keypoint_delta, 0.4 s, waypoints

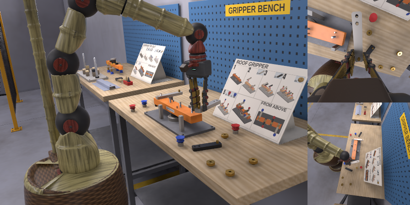R 153 370 1133, 1 100 -1, 71 -1 -70, 27. Base. Camera 521, -2 29 96, 100 8 0

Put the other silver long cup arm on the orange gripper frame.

R412496554516500501481501504 B500500500
